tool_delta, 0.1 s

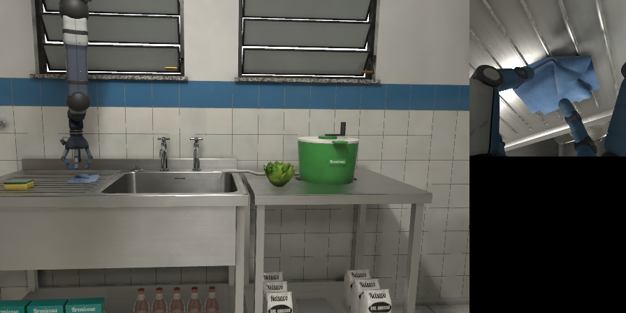R -755 271 1604, 0 100 0, 93 0 37, 52, tips 0 -34 147, 115 0 129, 0 34 147, -115 0 129. Base. Camera 1229, 0 13 99, 100 -1 0

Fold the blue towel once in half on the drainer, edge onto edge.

R500508501500500482521t500488500i499500500m500512500r500500500
